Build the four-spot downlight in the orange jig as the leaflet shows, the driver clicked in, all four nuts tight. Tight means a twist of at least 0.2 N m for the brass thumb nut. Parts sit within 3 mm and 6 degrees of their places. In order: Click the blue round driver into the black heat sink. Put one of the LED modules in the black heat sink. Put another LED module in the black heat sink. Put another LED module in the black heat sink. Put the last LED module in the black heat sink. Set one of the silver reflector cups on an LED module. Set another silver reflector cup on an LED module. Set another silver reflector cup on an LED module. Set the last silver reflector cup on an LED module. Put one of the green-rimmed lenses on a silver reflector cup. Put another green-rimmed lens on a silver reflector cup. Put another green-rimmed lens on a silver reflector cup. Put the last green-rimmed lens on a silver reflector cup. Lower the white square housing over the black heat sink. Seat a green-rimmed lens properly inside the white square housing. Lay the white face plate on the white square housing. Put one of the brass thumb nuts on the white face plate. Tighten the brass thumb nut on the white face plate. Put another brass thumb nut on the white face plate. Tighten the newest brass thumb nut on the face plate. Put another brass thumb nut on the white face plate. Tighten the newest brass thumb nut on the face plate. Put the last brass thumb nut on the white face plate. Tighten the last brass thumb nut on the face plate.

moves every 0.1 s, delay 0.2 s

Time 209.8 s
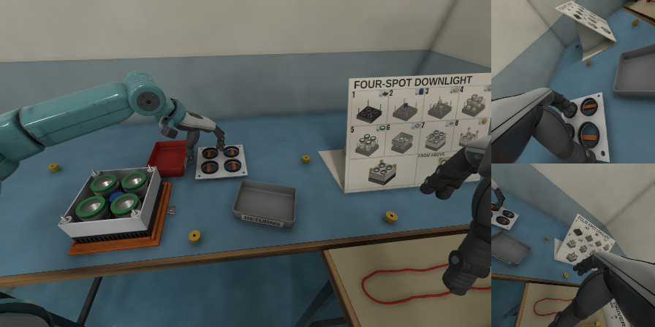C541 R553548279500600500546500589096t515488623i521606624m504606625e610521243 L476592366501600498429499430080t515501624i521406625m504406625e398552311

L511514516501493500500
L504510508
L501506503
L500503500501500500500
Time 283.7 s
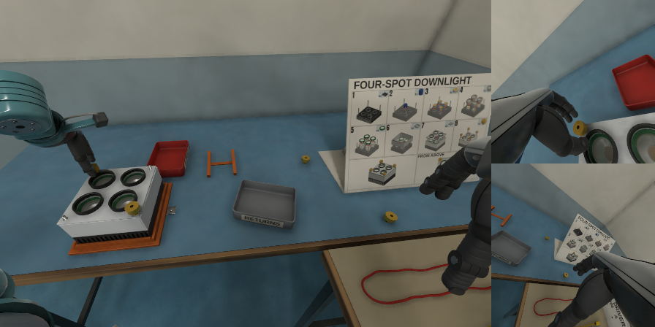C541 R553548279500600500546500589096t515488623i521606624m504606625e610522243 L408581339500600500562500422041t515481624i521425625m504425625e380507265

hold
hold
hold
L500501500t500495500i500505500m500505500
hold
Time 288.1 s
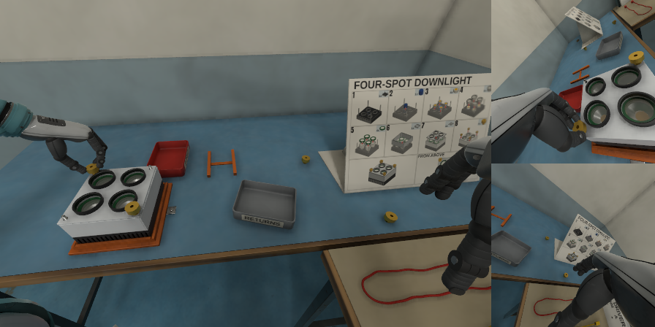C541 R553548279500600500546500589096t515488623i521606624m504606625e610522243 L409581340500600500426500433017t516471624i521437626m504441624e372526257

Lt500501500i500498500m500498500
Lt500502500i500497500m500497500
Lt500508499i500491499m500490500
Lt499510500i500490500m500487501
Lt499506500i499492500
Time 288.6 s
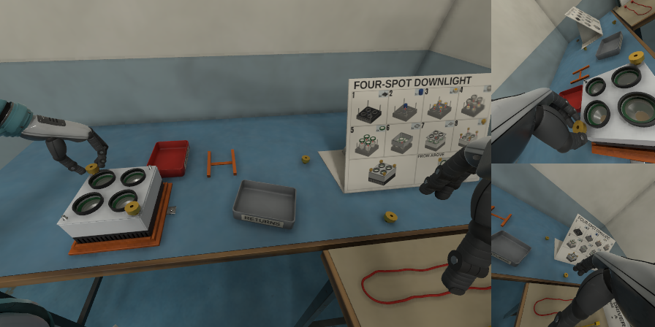C541 R553548279500600500546500589096t515488623i521606624m504606625e610522243 L409581340500600500426500433026t516476624i522432626m504436625e372526257

hold
Lm500498500
hold
hold
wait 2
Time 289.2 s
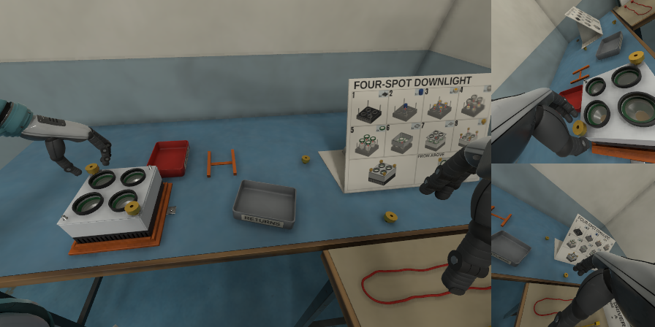C541 R553548279500600500546500589096t515488623i521606624m504606625e610522243 L409581340500600500426500433042t515482624i521425626m504425625e372526257

L500499500
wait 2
L500500500499496500500
L500500500499488500500
L500500500500482500500
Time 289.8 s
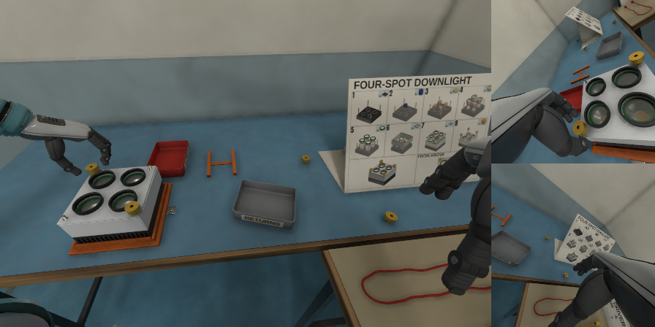C541 R553548279500600500546500589096t515488623i521606624m504606625e610522243 L409581340500600500427500432042t515482624i521425626m504425625e372525257

L500500499501481500500
L500499499500481500500
L500499500500481500500
L500500500500480500500
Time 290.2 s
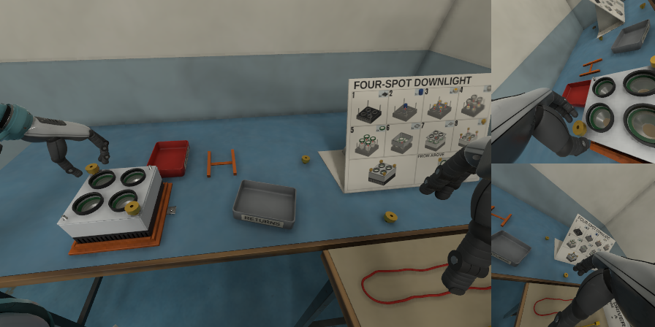C541 R553548279500600500546500589096t515488623i521606624m504606625e610522243 L408581340500600500445500417042t515482624i521425626m504425625e373521254

L500500500500480500500
L500500500501481500500
L501500500501481499500
L501500500500480499500e511481504
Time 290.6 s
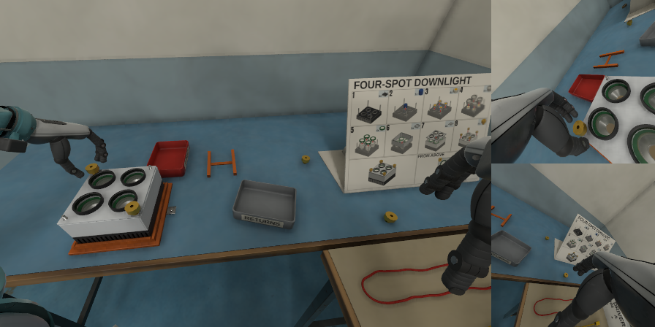C541 R553548279500600500546500589096t515488623i521606624m504606625e610522243 L408581340500600499471499404042t515482624i521425626m504425625e377510253

L500499500500480500500
L499499500500480500500
L499500500500480500500
L500500500500480500500
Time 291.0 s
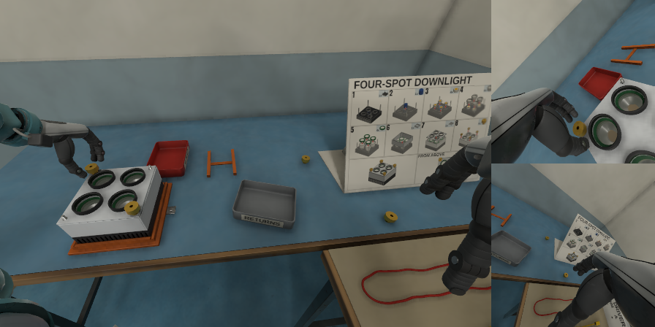C541 R553548279500600500546500589096t515488623i521606624m504606625e610521243 L408581339500600500502500400042t515482624i521425626m504425625e382501255

L500500500500481500500
L500500500500481500500
L501500499500480500500
L501500499500480500500
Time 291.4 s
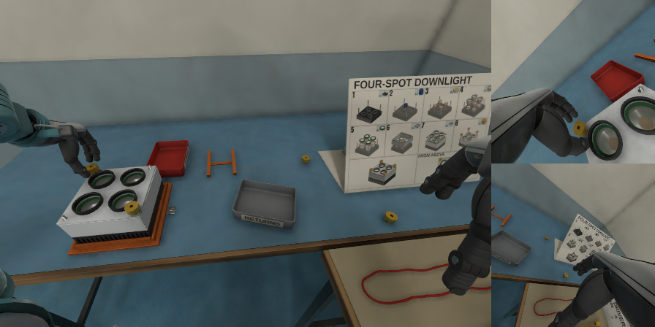C541 R553548279500600500546500589096t515488623i521606624m504606625e610521243 L408581339500600500530500405042t515482624i521425626m504425625e382502258

L500500500500481500500
L500501500500481500500
L500500500500480500500
L500501499500485500500
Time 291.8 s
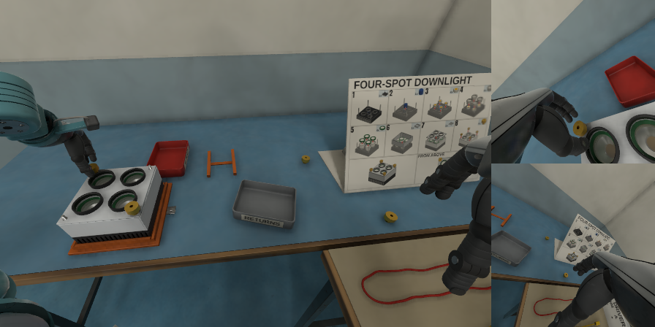C541 R553548279500600500546500589096t515488623i521606624m504606625e610521243 L408581339500600500553500415042t515482624i521425626m504425625e382502263

L500501499500493500500
hold
hold
L500501500t500497500i500504500m500503500
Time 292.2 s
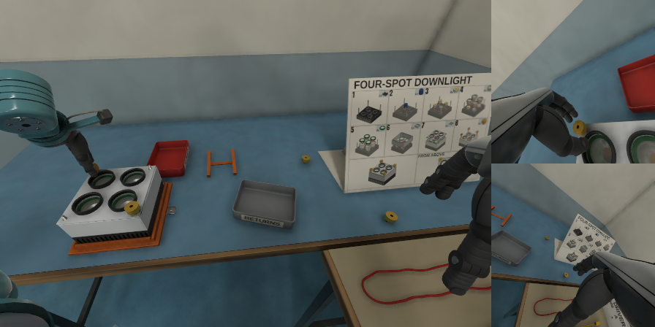C541 R553548279500600500546500589096t515488623i521606624m504606625e610521243 L408581339500600500567500426042t515482624i521425626m504425625e383504268

L501502500t500495500i500506500m500505500
Lt500495500i500506500m500505500
Lt500495500i500506500m500505500
Lt500496500i500506500m500505500
Lt500496500i500506500m500505500
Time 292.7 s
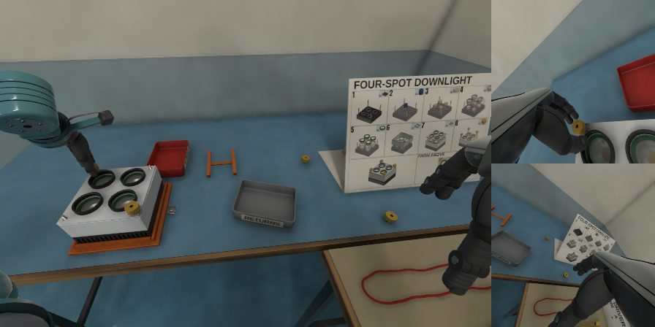C541 R553548279500600500546500589096t515488623i521606624m504606625e610521243 L409581339500600500567500425033t515478624i521430626m504429625e383504268

Lt500496500i500507500m500505500
Lt500496500i500501499m500505500
Lt500496500m500505500
Lt500495500m500505500
